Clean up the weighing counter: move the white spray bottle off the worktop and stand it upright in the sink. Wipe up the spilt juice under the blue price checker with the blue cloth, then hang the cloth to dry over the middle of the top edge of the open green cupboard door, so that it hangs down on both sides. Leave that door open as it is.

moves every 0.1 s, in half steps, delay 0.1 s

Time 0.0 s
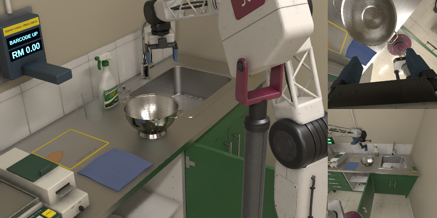C528 R490670670500600500599500517094e568587538

hold
R496500505499492498500
R488500514499478494500
R479500527498464489500
R470500536496452486500
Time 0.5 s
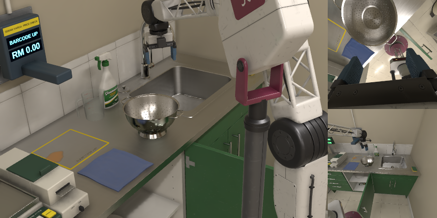C528 R488670672503600500596497528094e566588540

R465502539495444484500
R464502542497442483500
R464502542497442483500
R464502542497442483500
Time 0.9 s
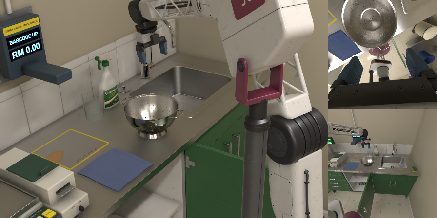C528 R481670680515599501576488564094e558591550

R464502542497442483500
R466500544497442483500
R464500545497444483500
R463500543497444483500
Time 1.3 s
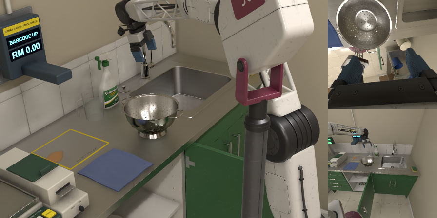C528 R473670690526596506540483590094e550595559

R461500544495442484500
R460502547495442484500
R456502552497442483500
R451504555498442485500
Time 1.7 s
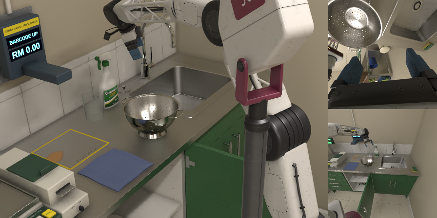C528 R465670699532593516497484599094e542600566

R442506560498442485500
R436504564497442483500
R427506569497444483500
R421508575498448485500
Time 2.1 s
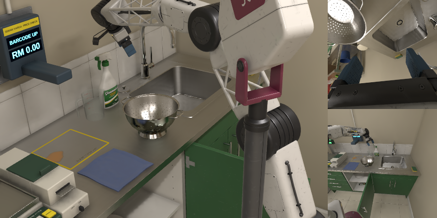C528 R452671712534590528455490589094e533607575

R413510577497454488500
R412510578498460489500
R416510573500468493500
R420512569500474496500
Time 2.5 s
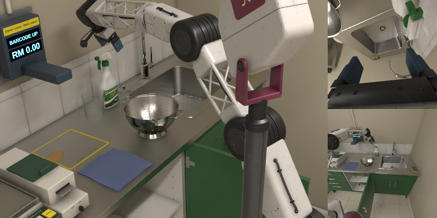C528 R434672729532587536428497569094e519619588

R433510556500482496500
R454508539501488497500
R476504522502492499500
R491502508
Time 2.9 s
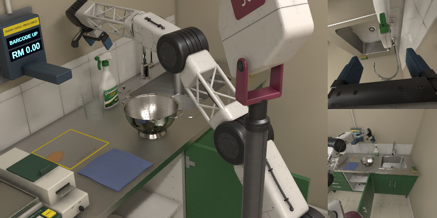C528 R422674739530587540420500560094e508633599

R498498501
hold
R500500500500500500493
R499508503
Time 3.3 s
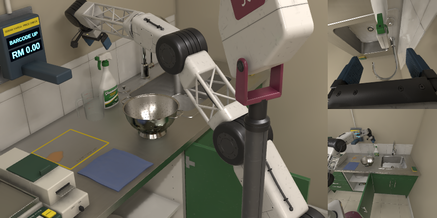C528 R421674739529587540419500559094e507634600

R500522507500500500478
R502540511
R504556514500498500480
R507560516
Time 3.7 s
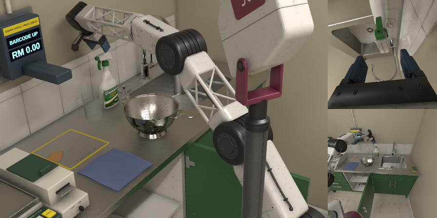C528 R421680741529587541419500559065e507635601

R510554520500500500491
R510540517
R511534514
R509520511
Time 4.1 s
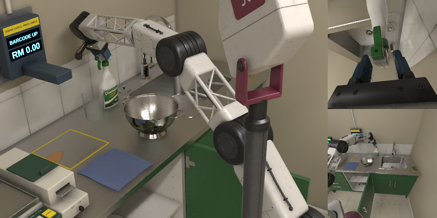C528 R423691745529587541419500558050e507638603

R503510505
hold
R500502500500500500460
R500500500500500500460
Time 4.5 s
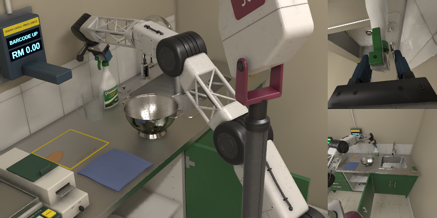C528 R424693746529587541419500558050e507638604

R500500500500500500460
R500500500500500500460
R500500500500500500468
R500500500
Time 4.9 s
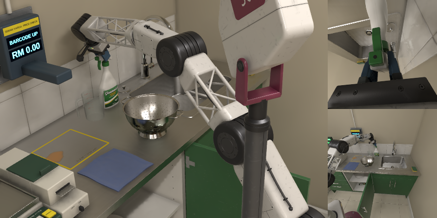C528 R424693746529587541419500558024e507638604

R502498499
R506488499
R511474498
R515454498
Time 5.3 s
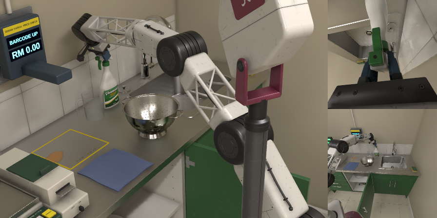C528 R425692746529587540419500558024e508638604

R517444497
R514448496
R510462497
R503478498
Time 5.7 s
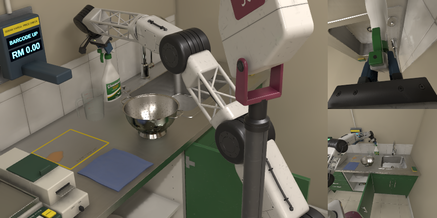C528 R428683745529587540419500558024e510635603

hold
hold
hold
R517494501
